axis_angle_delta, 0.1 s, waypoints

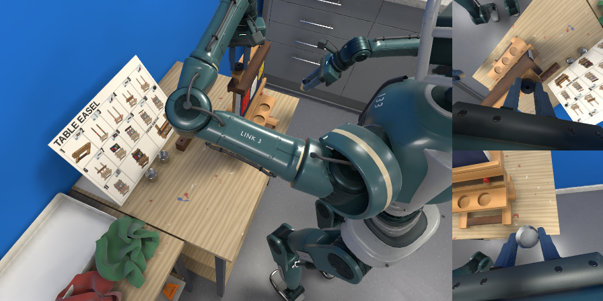R 456 -143 172, 43 38 -82, 66 -75 0, 37. L 450 181 401, 0 0 -100, 44 90 0, 24. Base. Camera -62 572 921, 47 -33 -82, -55 -83 1

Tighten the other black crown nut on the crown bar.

right position: 0.1 0.1 0.0; gripper: 3.1
left position: 0.0 0.0 0.0; rotation: -0.36 -0.13 0.92 0.2; gripper: 3.9
base: 0.0 0.0 0.0
